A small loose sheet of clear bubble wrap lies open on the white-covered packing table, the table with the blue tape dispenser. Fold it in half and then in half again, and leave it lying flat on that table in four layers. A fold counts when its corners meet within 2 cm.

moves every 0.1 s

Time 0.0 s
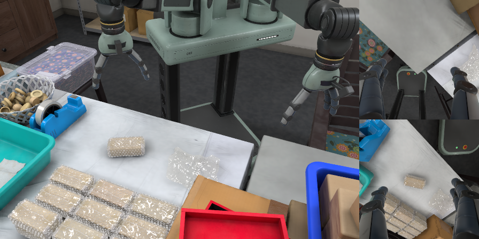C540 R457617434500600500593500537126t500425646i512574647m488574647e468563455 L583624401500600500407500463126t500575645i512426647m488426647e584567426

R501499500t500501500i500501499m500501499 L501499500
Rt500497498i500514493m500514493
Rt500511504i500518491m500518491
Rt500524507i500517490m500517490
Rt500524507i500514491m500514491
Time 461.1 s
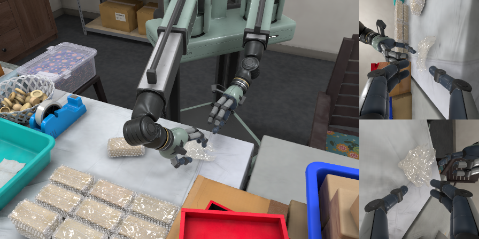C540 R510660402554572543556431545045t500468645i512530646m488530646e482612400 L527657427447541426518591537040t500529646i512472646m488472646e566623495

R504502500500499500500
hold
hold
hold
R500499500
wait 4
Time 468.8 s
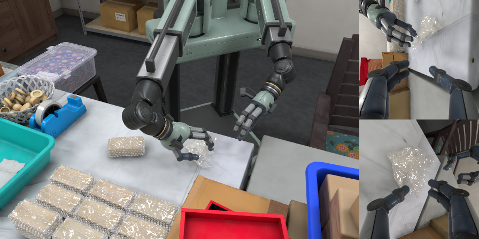C540 R515661403568571520567429521037t500472646i512526647m488526647e480613415 L546654416441550437524586545040t500529646i512472646m488472646e583617478

R502500500499477503500
R502500501499477503500
R502500501499477503500
R502500501499477503500
R502500501500481502500
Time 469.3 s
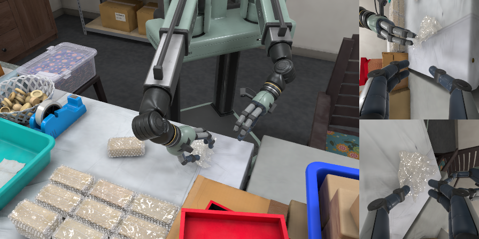C540 R516661404555574539560432543037t500472646i512526647m488526647e486612405 L546654416441550437524586545040t500529646i512472646m488472646e583617478

R501500501500487502500
hold
hold
hold
hold
R502499502t500503499i500498499m500498499
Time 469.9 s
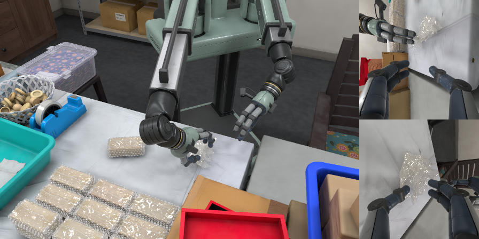C540 R516661404549575545555433550037t500472646i512526647m488526647e489612402 L546654416441550437524586545040t500529646i512472646m488472646e583617478

R503499503t500510497i500493498m500493498
R504499505500500499500t500504499i500497499m500497499
R505499506t500509498i500492499m500493499
R505499507t500501501i500499501m500500501
R505499507t500496501i500502501m500502501
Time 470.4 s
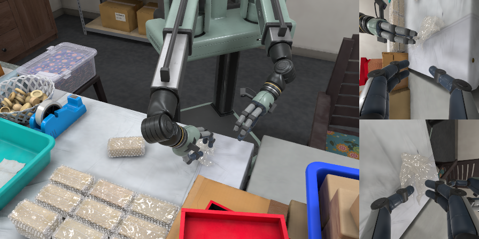C540 R517661406550574545555433550021t500482644i512519645m488520645e490612403 L546654416441550437524586545040t500529646i512472646m488472646e583617478

R505500507t500494502
R505500506
R505500506501500499500
R505500506
R503500505
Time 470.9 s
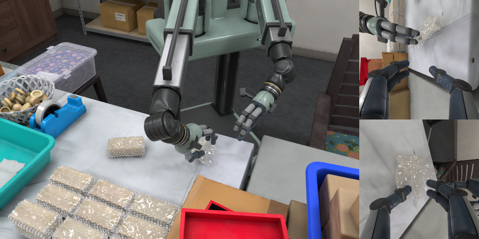C540 R519662409550574545554432549030t500476646i512523646m488523646e491613406 L546654416441550437524586545040t500529646i512472646m488472646e583617478

hold
hold
hold
R500500500t500505500i500496500m500496500
R499501499
R499501498501501499500t500505500i500496500m500496500
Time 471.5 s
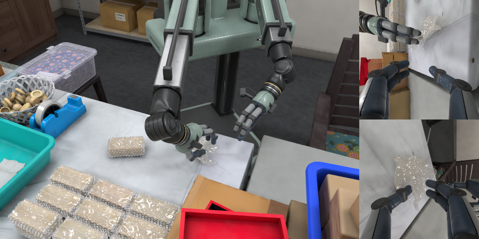C540 R519662409551573546554432549024t500479646i512520646m488520646e491613406 L546654416441550437524586545040t500529646i512472646m488472646e583617478

R498502498t500505500i500496500m500496500
R498502498t500505500i500496500m500496500
R498502498t500505500i500496500m500496500
R498501498t500505500i500496500m500496500
R498501498t500505500i500496500m500496500
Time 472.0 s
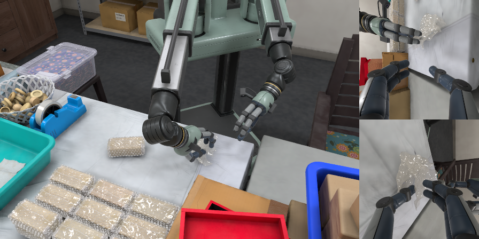C540 R518663408552572546554431548011t500487646i512515646m488515646e490614405 L546654416441550437524586545040t500529646i512472646m488472646e583617478

R498502498t500505500i500496500m500496500
R498502498501500500500t500505500i500496500m500496500
Rt500505500i500495500m500496500
Rt500506500i500495500m500495500
Rt500506500i500494500m500495500
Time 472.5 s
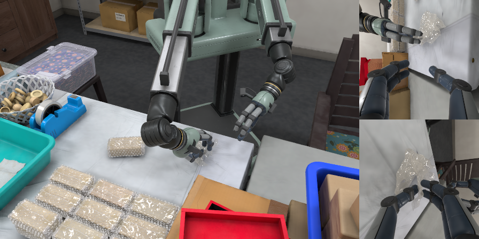C540 R517664408552572547554430548001t500492647i512511647m488510647e489615404 L546654416441550437524586545040t500529646i512472646m488472646e583617478

Rt500503499i500493499m500495500
Rt500502498i500492498m500493499
Ri500496498m500492499
Rm500492499
Rt500509496i500493497m500495497
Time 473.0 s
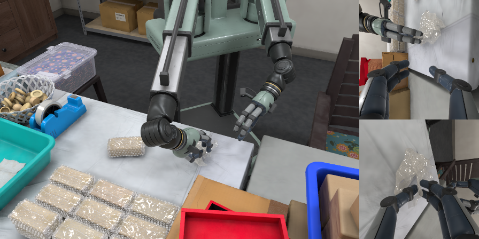C540 R517664408552572547554430547000t500490647i512509648m488506648e489615404 L546654416441550437524586545040t500529646i512472646m488472646e583617478

Rt500518491i500486494m500489493
Rt500526485i500479490m500482489
Rt500528484i500477489m500479489
Ri500478489
Rt500512493i500494496m500495496
Rt500503497m500496496
hold
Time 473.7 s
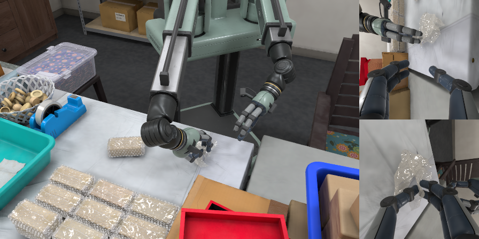C540 R517664408552572547554430548000t500492645i512509646m488506645e489615404 L546654416441550437524586545040t500529646i512472646m488472646e583617478

Ri500491495m500493495
Rm500492495
Ri500492495m500492495
Ri500492495m500492495
hold
hold
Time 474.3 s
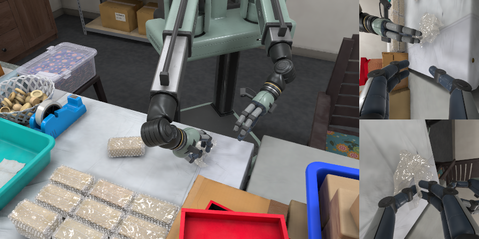C540 R517664408552572547554430548000t500490645i512507644m488504643e489615404 L546654416441550437524586545040t500529646i512472646m488472646e583617478

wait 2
R501498501t500492501i500511503m500514504
R501498502t500482500i500521502m500524504
R502497502499500500500t500480500i500523502m500527504
R502497502t500490500i500511501m500512501
R502497502t500499500i500501500m500501500
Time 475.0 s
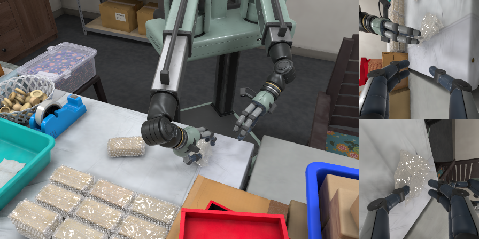C540 R518663408552572546554431548038t500472645i512527647m488528647e490615405 L546654416441550437524586545040t500529646i512472646m488472646e583617478

R502497502t500503500i500497500
R502497502m500497500
R502497502
R503497502500499501500
R503497502
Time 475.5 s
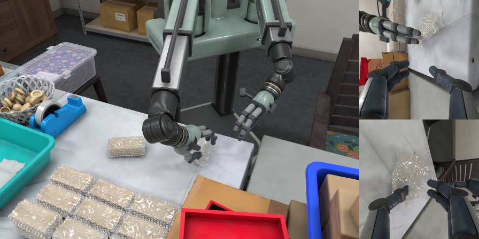C540 R518662409551572546554431548033t500475645i512524647m488524647e490614405 L546654416441550437524586545040t500529646i512472646m488472646e583617478

R503497502
R502497502499500500500
R500498500
R498499498499500500500
R497499496
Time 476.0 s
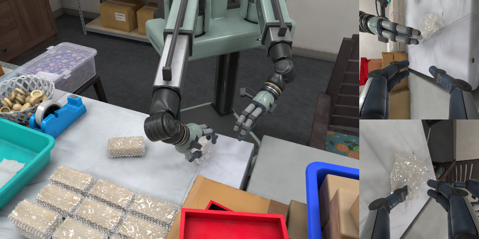C540 R519662409551573546554432549032t500475645i512524647m488524647e491613406 L546654416441550437524586545040t500529646i512472646m488472646e583617478

R496499496499500501500
R496499495
R496500495
R496500495
R496499495
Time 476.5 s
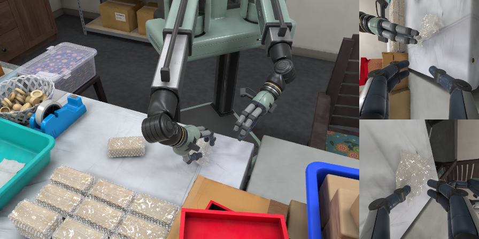C540 R517662407550574545555432550032t500475645i512524647m488524647e490613404 L546654416441550437524586545040t500529646i512472646m488472646e583617478

R497499497
hold
hold
hold
R501499502500500501500
R502499504
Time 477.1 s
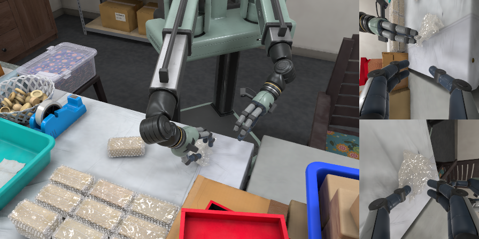C540 R516662406550574545555433550032t500475645i512524647m488524647e489613403 L546654416441550437524586545040t500529646i512472646m488472646e583617478

R503499506499500501500
R503499507
R503499507
R502499507
R502499507501500500500
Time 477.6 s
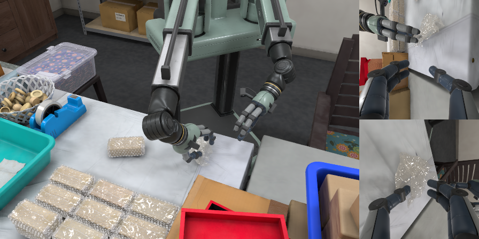C540 R517662409550575544555433550032t500475645i512524647m488524647e490612406 L546654416441550437524586545040t500529646i512472646m488472646e583617478

R502499507
R502499507
R501499507
R501499507500500499500
R501499507
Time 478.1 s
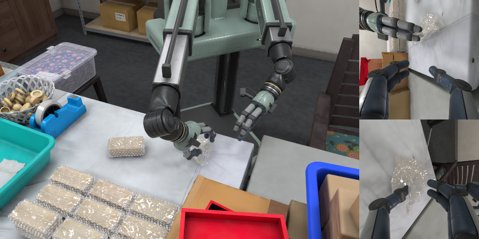C540 R518662411550574545555433550032t500475645i512524647m488524647e491613409 L546654416441550437524586545040t500529646i512472646m488472646e583617478

hold
R501499503
R501499501501500500500
hold
hold
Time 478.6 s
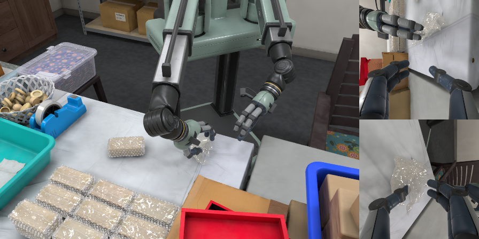C540 R518662413550574545555432549032t500475645i512524647m488524647e490613410 L546654416441550437524586545040t500529646i512472646m488472646e583617478

hold
hold
R499500500t500505500i500495500m500494500
R498501499500500499500
R497502498501501498500t500505500i500495500m500494500
R497502497t500505500i500495500m500494500
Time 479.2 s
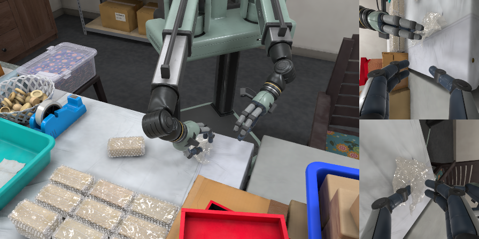C540 R517663412551573546554431548022t500480645i512519647m488518647e490614409 L546654416441550437524586545040t500529646i512472646m488472646e583617478

R497502497501501498500t500505500i500495500m500494500
R497502497t500505500i500495500m500494500
R497502498501500499500t500505500i500495500m500494500
R498502498502500499500t500505500i500495500m500494500
R498503498502501498500t500505500i500494500m500494500
